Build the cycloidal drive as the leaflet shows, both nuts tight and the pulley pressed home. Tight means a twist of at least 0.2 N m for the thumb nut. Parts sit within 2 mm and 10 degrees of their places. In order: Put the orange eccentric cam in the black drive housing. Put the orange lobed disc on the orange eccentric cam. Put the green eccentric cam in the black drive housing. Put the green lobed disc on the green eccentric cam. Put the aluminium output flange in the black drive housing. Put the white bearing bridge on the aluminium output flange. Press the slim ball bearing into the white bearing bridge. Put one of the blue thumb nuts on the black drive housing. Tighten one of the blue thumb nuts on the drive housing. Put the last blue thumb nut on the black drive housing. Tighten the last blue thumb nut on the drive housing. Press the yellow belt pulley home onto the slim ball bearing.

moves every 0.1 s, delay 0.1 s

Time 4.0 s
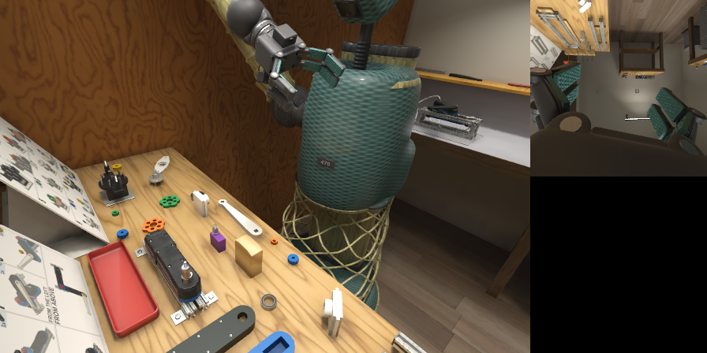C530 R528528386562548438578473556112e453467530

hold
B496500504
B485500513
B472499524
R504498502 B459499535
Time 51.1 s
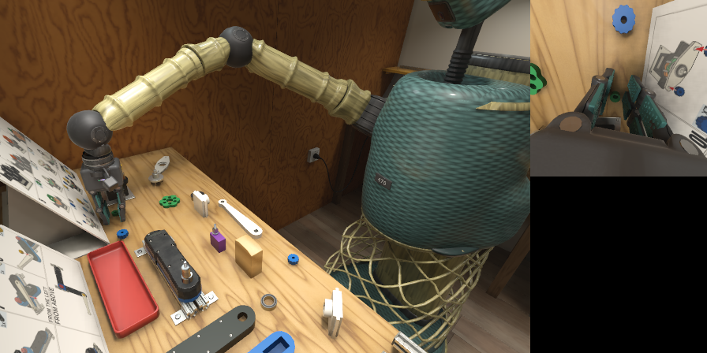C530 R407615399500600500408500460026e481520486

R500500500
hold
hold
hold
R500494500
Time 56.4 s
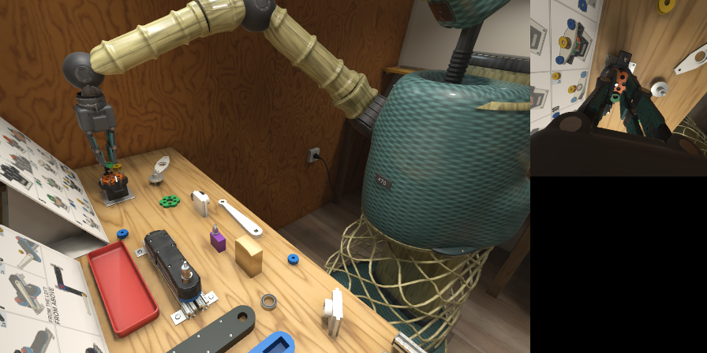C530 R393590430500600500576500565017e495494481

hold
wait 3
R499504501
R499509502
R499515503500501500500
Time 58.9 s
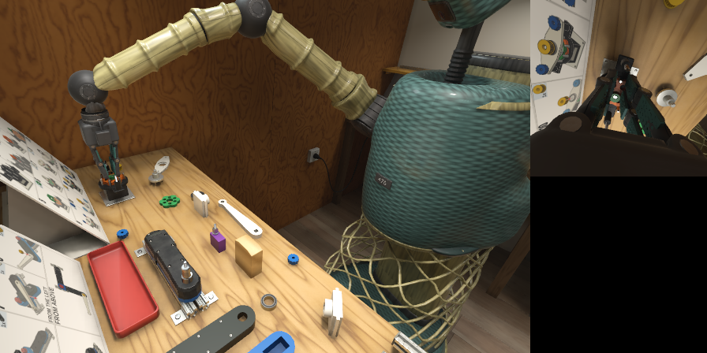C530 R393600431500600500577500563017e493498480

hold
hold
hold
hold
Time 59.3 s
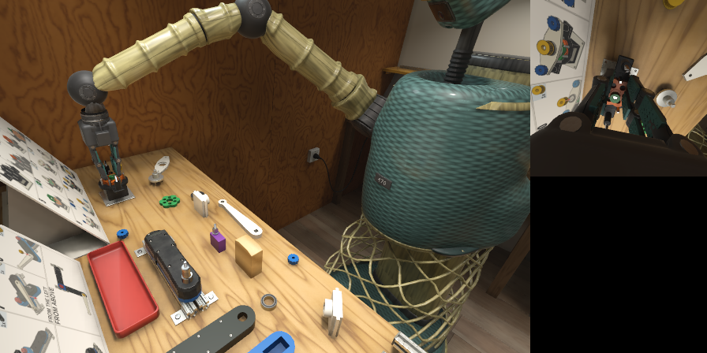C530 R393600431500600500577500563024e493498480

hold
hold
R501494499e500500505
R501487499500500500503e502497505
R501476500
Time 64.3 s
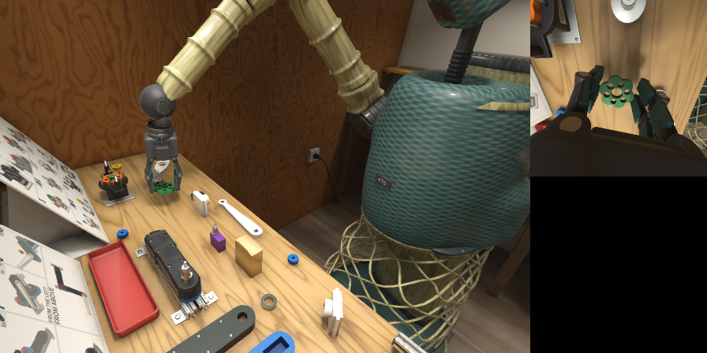C530 R434603423492600497593509536056e516473476

R465460507495504515500
R458466507496503512500e504496508
R453476507499503501500e483512509
R453486507503504490500e464529503
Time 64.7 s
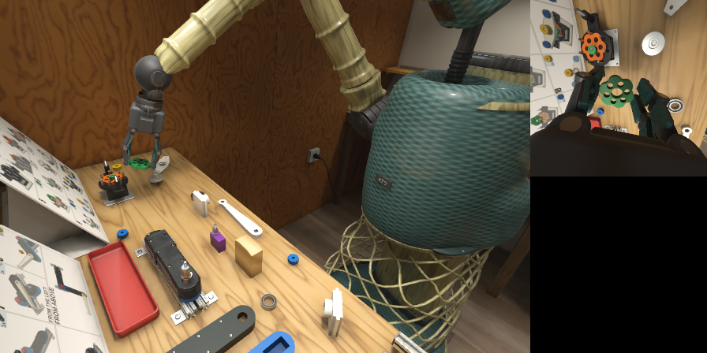C530 R418587426473596491591528529056e523467479

R452499506505504484500
R456509505505504483500
R469521503504503487500
R484529501503502492500
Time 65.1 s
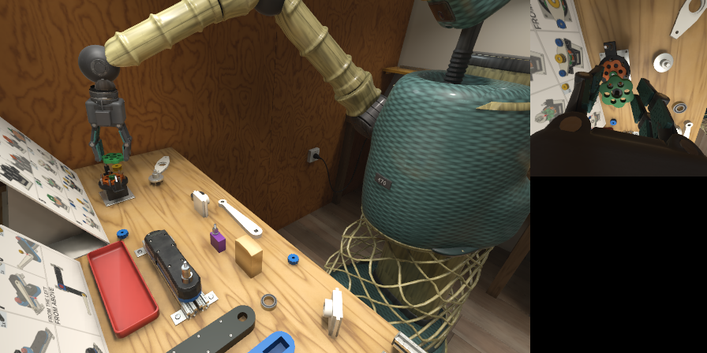C530 R398587429496600498597505525056e505483478

R495525500
R499514499
R501506500
R501504500
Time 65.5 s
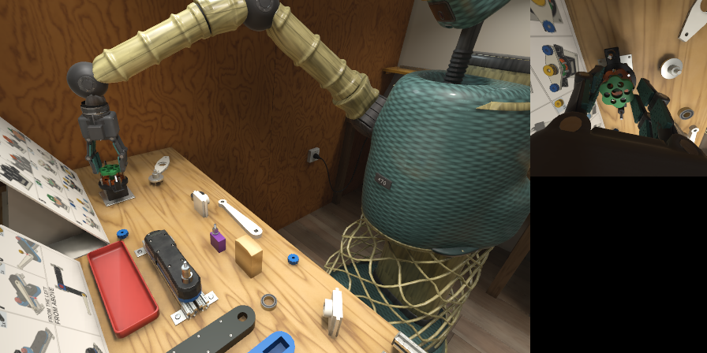C530 R395596429500600500597500524056e497493474

hold
hold
hold
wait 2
R500502500
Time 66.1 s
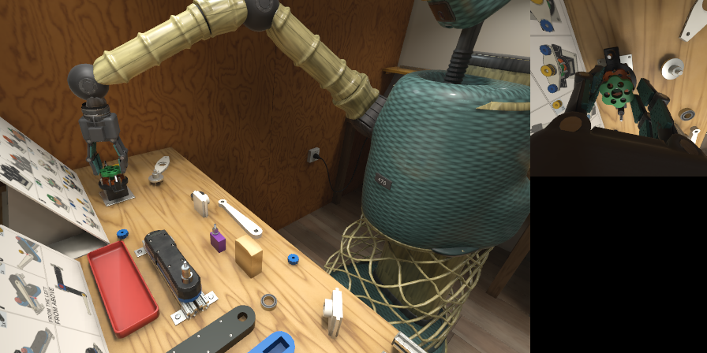C530 R395596429500600500597500524056e497493474

R501504499
R501505499
R500504499
R500502500
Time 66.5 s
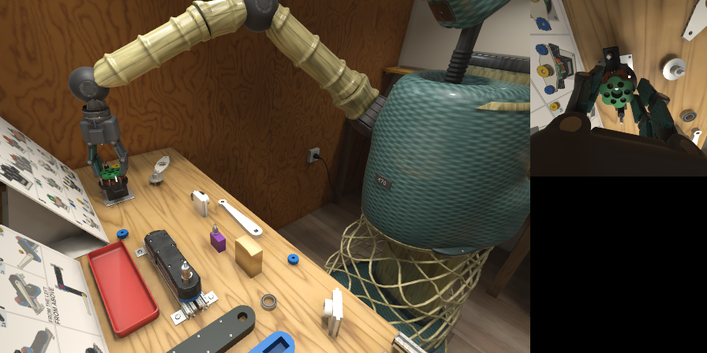C530 R396598429500600500597500524056e497494473

R500501500
R501501500
hold
hold
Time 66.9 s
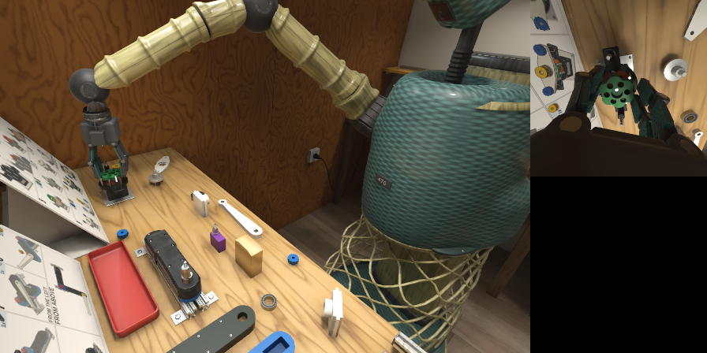C530 R396599429500600500597500524056e496494473

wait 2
R500500500
R500501500
R500502499
R501503499
R501502500
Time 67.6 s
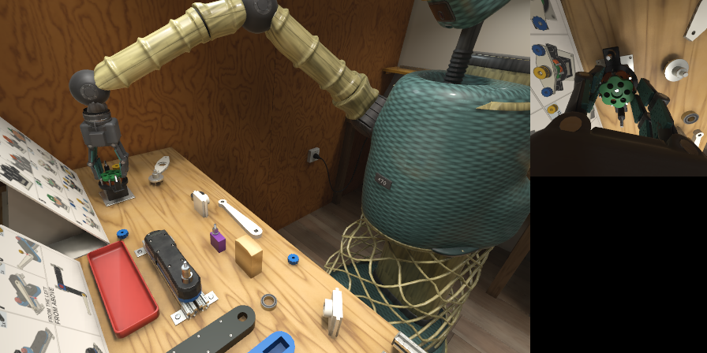C530 R395600429500600500597500524056e496494473

R500502500
R500502500
R500503500
R501503500
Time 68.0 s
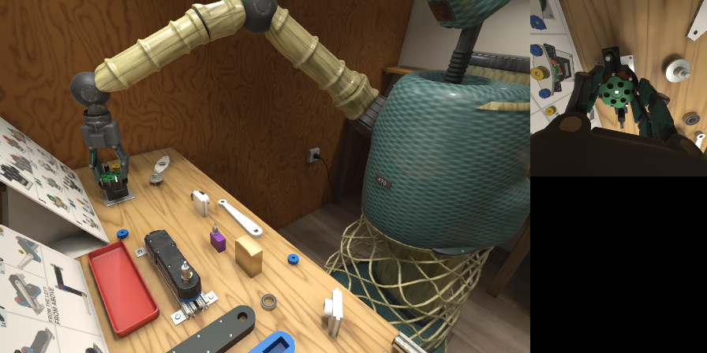C530 R395601429500600500597500524056e496495473

R501503500
hold
hold
R500502499500500500510
R500501499500500500507
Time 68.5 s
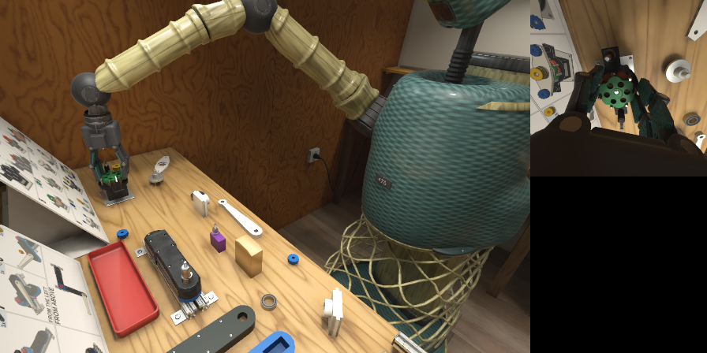C530 R396601429500600500597500524056e496495473

hold
R500499500
hold
hold
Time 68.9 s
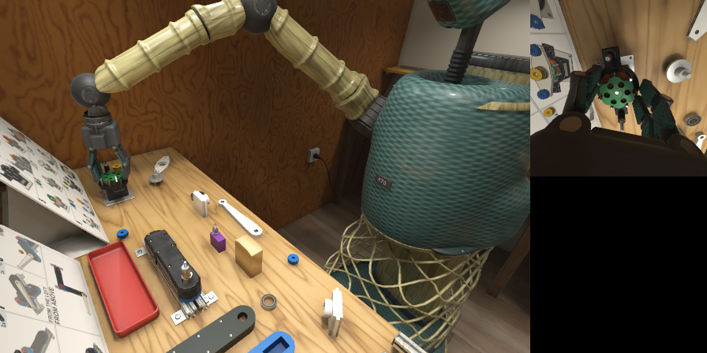C530 R395602429500600500597500524064e496495473

hold
hold
R501494500
R501488500e502496505
R501477500
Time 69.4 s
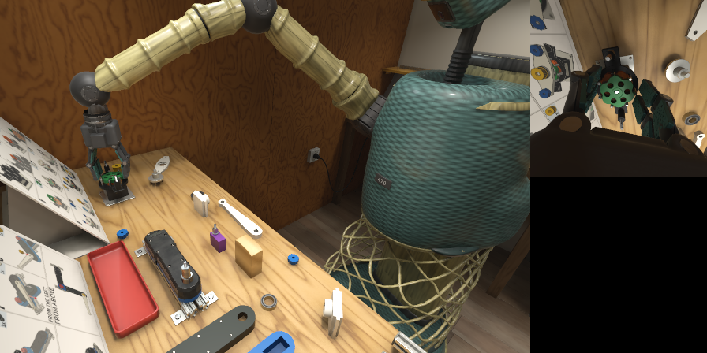C530 R395600429500600500597500524064e496495473

R502468502500501501488
R511466509498502506500
R522471518497502512476
R530485528497502513500
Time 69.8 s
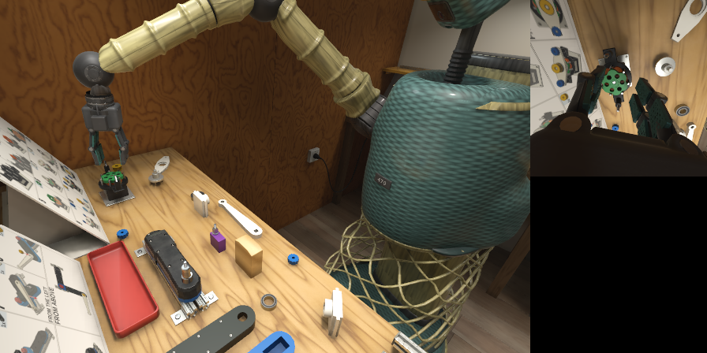C530 R398588432494600498597506522047e502487477

R532503532497503509496e532467528
R530518530499503499500e515485524
R527523528502503491500e500500517
R522523522503502488500e493506510
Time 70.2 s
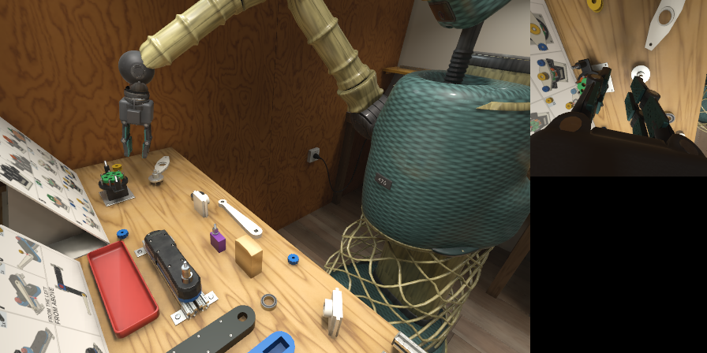C530 R412590444486599496597514518036e515473488

R517520516503502489500e491508505
R511514510502501492500
R506510505
R502505502501500498500
